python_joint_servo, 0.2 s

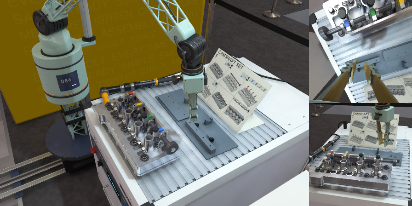R joints -24 49 84 5 42 140, 866 390 188, 5 9 -99, -87 50 0, 33. Torso joints 143. Camera 1572 -217 995, -67 39 -63, 50 87 0
arm.servo_j([-0.414, 0.856, 1.467, 0.090, 0.738, 2.442])
arm.gripper.move(0.033)
torso.move(0.143)

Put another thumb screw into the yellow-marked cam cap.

arm.servo_j([-0.435, 0.921, 1.368, 0.145, 0.738, 2.267])
